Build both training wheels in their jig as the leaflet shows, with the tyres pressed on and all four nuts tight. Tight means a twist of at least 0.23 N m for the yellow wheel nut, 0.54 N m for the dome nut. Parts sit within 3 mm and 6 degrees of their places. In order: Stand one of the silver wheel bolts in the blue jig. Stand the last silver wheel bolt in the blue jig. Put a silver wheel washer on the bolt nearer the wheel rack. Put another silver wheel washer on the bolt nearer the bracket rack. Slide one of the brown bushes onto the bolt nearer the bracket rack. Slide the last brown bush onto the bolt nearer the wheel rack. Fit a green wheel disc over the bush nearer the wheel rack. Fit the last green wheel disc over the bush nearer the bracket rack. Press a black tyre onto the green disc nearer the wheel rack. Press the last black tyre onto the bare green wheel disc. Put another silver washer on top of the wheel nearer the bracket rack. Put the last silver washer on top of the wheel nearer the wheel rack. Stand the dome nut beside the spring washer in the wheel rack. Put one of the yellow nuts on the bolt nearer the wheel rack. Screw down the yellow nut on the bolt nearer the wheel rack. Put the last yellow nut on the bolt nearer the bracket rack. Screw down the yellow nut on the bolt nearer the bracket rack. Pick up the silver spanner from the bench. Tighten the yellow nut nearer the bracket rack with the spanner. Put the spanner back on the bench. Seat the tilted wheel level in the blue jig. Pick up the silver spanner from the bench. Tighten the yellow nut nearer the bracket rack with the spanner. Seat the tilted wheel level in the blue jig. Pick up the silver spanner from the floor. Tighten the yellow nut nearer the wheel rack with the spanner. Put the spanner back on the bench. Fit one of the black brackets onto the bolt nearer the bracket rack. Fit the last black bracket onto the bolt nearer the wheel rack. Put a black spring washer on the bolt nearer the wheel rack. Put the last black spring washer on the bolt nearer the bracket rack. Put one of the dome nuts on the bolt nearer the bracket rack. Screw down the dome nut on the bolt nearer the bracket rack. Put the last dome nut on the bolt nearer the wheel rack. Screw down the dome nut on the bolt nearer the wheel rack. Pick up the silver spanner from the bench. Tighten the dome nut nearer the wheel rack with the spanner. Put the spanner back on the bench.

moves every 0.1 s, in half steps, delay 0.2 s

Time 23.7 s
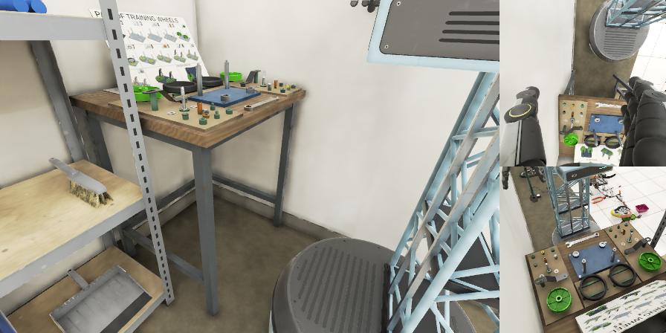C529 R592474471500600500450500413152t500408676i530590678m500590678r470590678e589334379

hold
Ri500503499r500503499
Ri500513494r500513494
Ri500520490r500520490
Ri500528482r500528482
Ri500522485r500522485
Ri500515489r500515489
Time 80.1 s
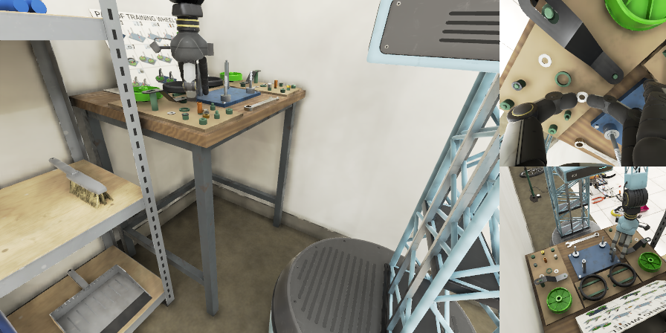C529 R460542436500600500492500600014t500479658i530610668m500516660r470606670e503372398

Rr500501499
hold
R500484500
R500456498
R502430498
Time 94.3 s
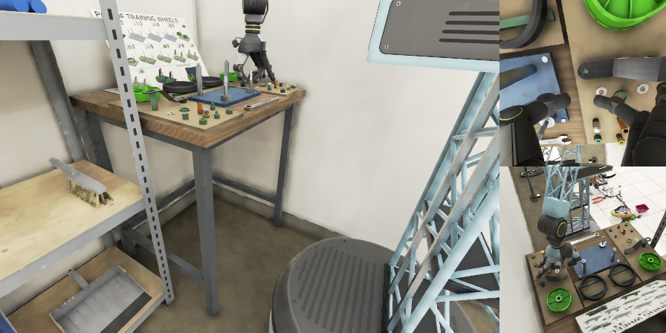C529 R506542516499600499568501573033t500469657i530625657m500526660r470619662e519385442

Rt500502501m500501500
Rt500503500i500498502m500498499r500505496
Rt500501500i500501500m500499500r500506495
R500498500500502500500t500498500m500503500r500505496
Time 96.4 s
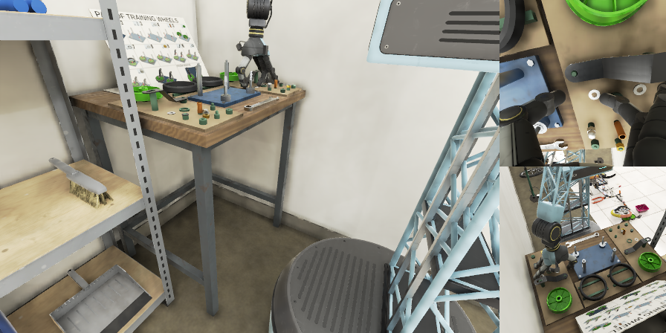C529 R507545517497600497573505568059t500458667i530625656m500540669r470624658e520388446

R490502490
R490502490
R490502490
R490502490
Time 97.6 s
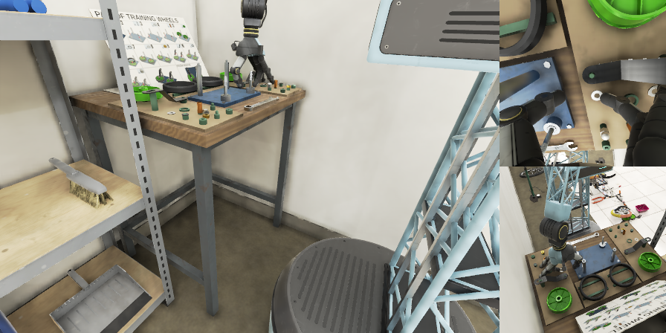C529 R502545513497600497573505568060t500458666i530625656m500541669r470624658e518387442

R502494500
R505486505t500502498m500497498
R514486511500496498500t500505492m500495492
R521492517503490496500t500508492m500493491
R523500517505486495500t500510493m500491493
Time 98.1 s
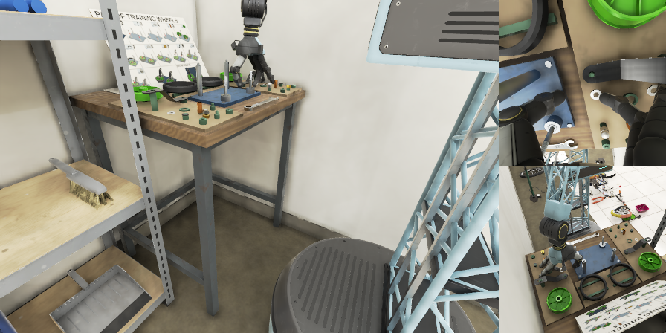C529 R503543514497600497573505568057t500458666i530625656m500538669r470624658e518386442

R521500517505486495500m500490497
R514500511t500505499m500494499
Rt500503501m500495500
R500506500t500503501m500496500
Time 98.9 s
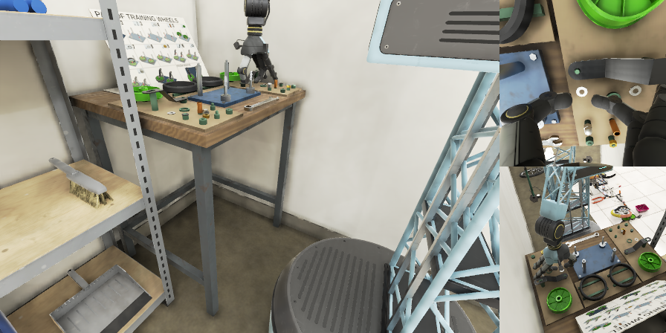C529 R508544517500600500566500575028t500472658i530625656m500524660r470624658e519387444

Rt500499500i500501499m500498500r500503497
Rt500501499i500498502m500496499r500500499
Rt500499500i500502499m500500501r500503498
Rt500501500i500501499m500502501
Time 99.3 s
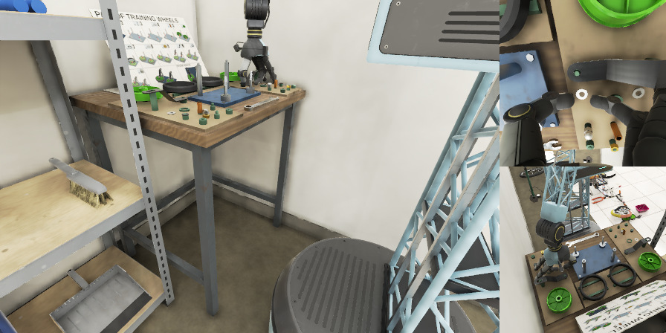C529 R508546517500600500567500575025t500474658i530624658m500522660r470623658e518388444

R500502500
R502508500
R502512500
R500512500
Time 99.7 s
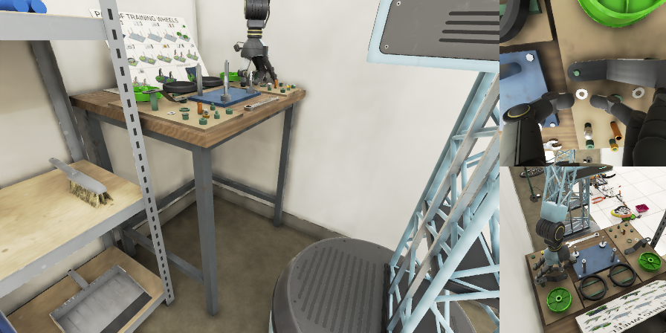C529 R508546517500600500567500575025t500474657i530624657m500523660r470625657e518388444

R500510500
hold
hold
Rt500502500m500499500
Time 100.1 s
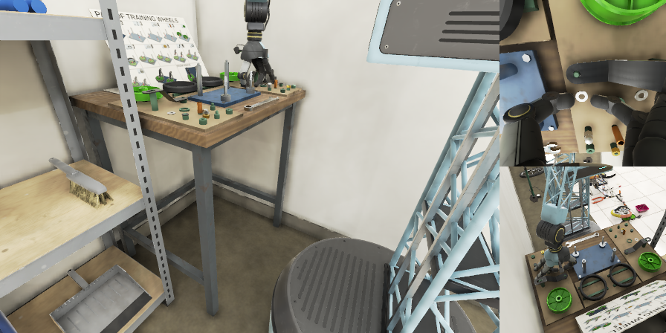C529 R508548517500600500567500575025t500475657i530625657m500523660r470624658e518389445

Rt500505500m500496500
R500500500
R500494500m500496501
R500486500t500503501m500496501
R502480498t500503500m500495500
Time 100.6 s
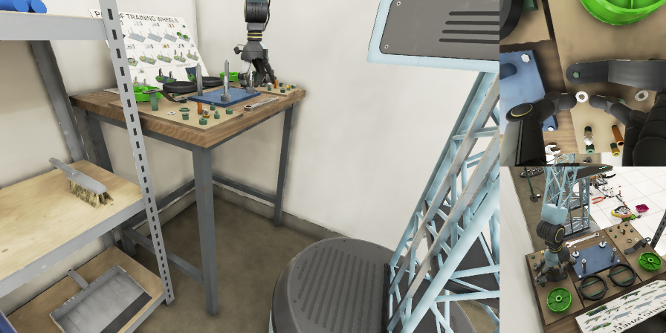C529 R508548517500600500567500575017t500479657i530625657m500519660r470624658e518389445

R504478499t500503500m500495500
R505480497t500504500m500495500
R503482496t500504500m500495500
R502488498t500504500m500495500
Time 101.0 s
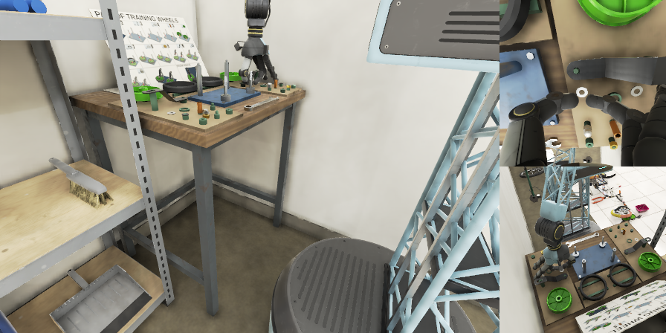C529 R509544517500600500567500575009t500482658i530625657m500514660r470624658e519386443

Rt500504500m500495500
R500500500t500504500m500496500
Rt500504500m500497500
Rt500505500
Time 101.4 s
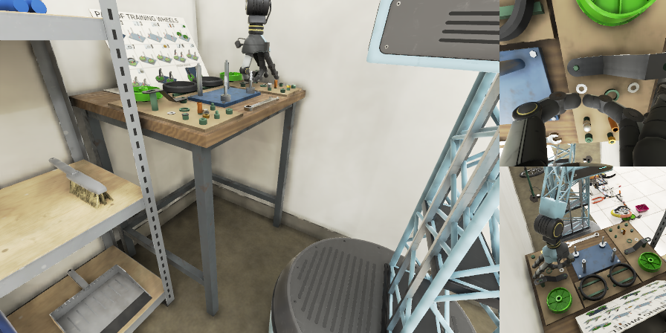C529 R509542517500600500567500575000t500486658i530625657m500508660r470624658e520385443

R498504500t500497500m500505500
R493512503t500493499m500509499e489512502
R491514502t500489501m500511499
Rt500489500m500511500
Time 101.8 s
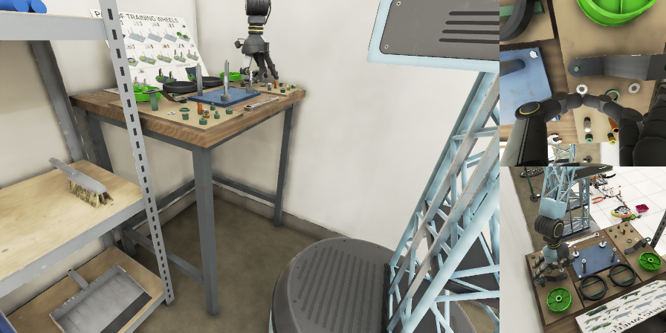C529 R508543517500600500567500575003t500486658i530625657m500512660r470624658e519386443

R500504502
R502506500
R500512500t500498499m500502500
R500512500
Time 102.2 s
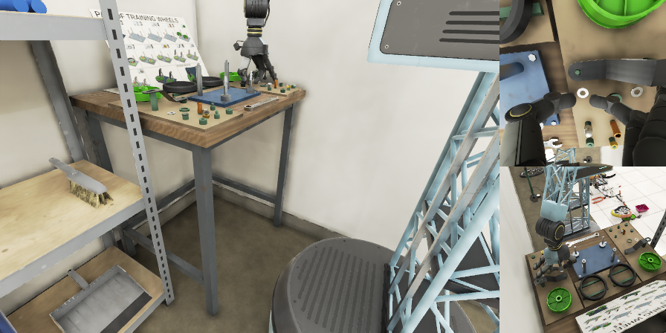C529 R508545517500600500567500575023t500476658i530625657m500522660r470624658e518388443

R500512500
R500512500
R500510500
R500506500
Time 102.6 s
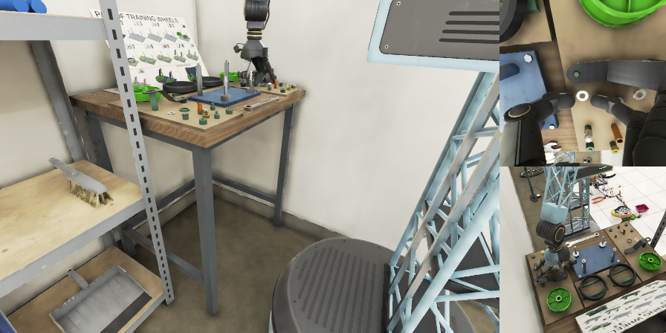C529 R508548517500600500567500575024t500475657i530625657m500523660r470624658e517389444

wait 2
R498502500
hold
Rt500499501
Rt500502501m500499501
Rt500505501m500496501
Rt500505500
R500496500m500495500
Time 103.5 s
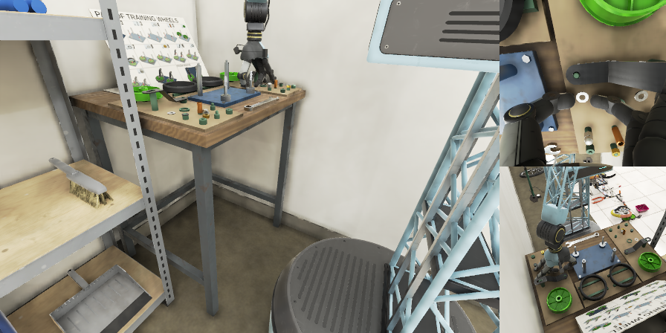C529 R508548517500600500567500575022t500476658i530625657m500522660r470624658e517390445

R500488500t500503500m500495500
R500482500t500503500m500495500
R502480498t500503500m500495500
R505480497t500504500m500495500
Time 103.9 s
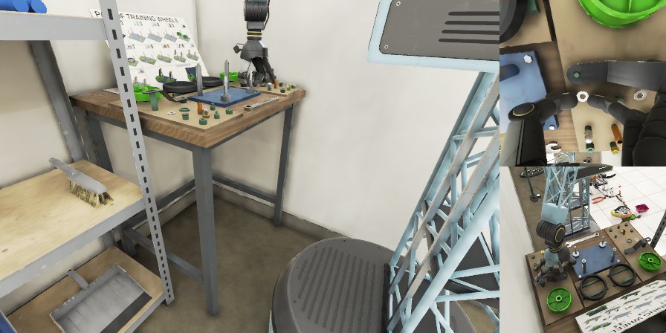C529 R508546517500600500567500575012t500481658i530625657m500516660r470624658e518388444

R505482497t500504500m500495500
R502486498t500504500m500495500
Rt500504500m500495500
Rt500505500
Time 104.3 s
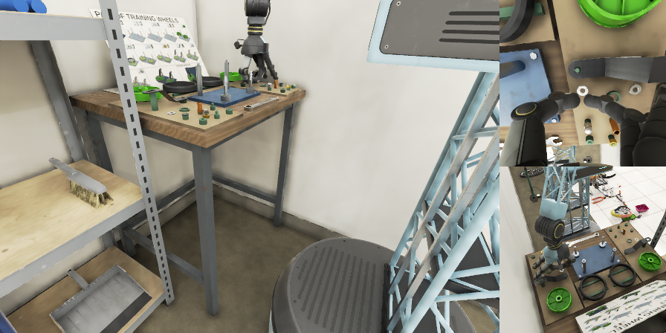C529 R508543517500600500566500575003t500484658i530625657m500510660r470624658e519386442

hold
Rt500502499
Rt500500499m500501499
Rt500494500m500506500
Rt500489501m500512499
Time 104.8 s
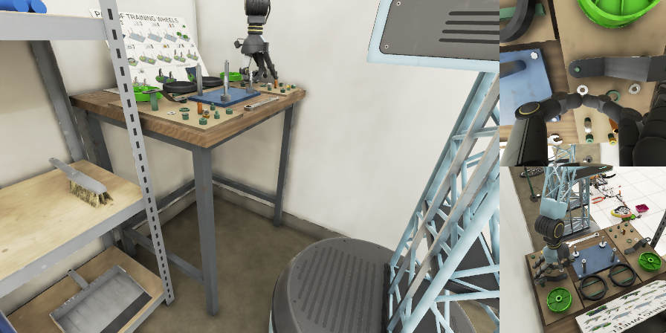C529 R508543517500600500567500575000t500488659i530625657m500508661r470624658e519386442

Rt500488500m500513500
Rm500510500
Rt500495499
hold
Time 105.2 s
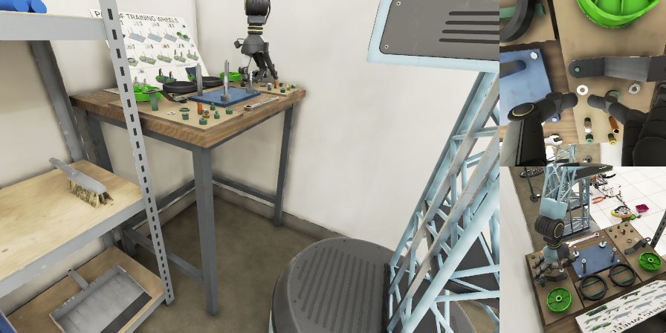C529 R508543517500600500567500575020t500477659i530625657m500521660r470624658e519386442

hold
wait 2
R500506500
R500516502
R499520504
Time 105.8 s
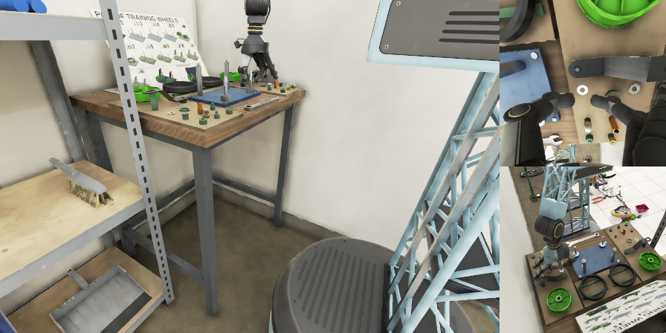C529 R508543517500600500567500575025t500475658i530625657m500523660r470624658e518386442

R498516502
R498512500
R498510500
R500510500
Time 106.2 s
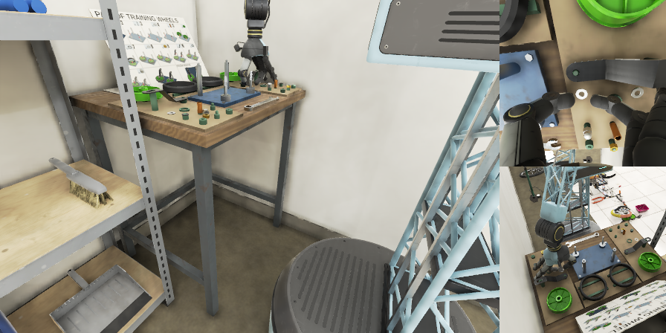C529 R508546517500600500567500575025t500475658i530625657m500523660r470624658e518388444

R500510500
R500508500
R500504500
hold
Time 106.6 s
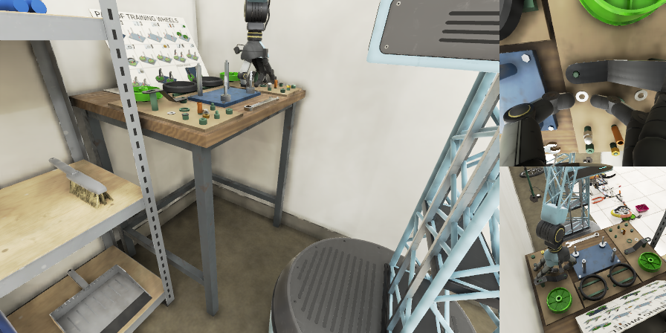C529 R508548517500600500566500575024t500475658i530625657m500523660r470624658e518390445

hold
Rt500504500m500497500
Rt500506500m500495500
hold
Rm500496500
Rt500503500m500496500
Rt500498500m500500501
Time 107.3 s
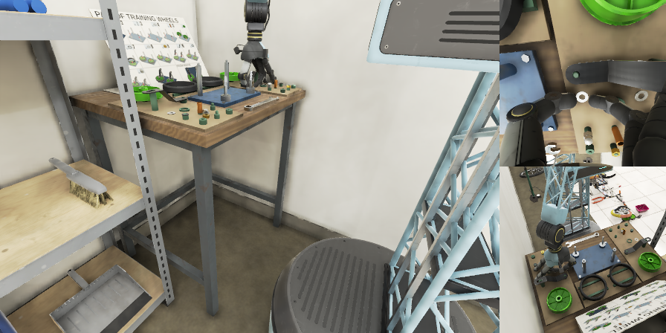C529 R508548517500600500566500575015t500480657i530625657m500518660r470624658e518390445

Rt500500499i500497502m500497499r500499501
Ri500493506m500496498r500495504
R500502500t500502499i500493506m500495498r500492507
Ri500492506r500491507
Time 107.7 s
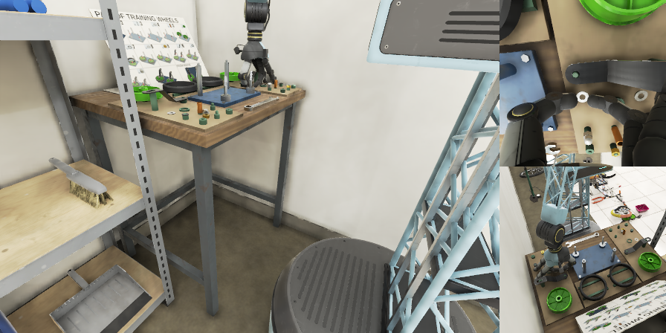C529 R508548517500600500566500575015t500479657i530622659m500517659r470623659e518390445

Ri500492506r500492506
Rt500503499i500492506r500492506
Ri500492506r500492506
R498502498
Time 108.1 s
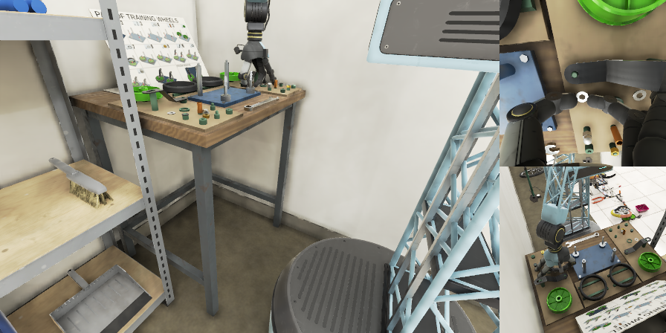C529 R508548518501600501567499575014t500479657i530617663m500517660r470617663e517390444

R498496498i500492505r500492506
R498490498i500492505
R502484498i500492505
R504482499i500492505r500497502
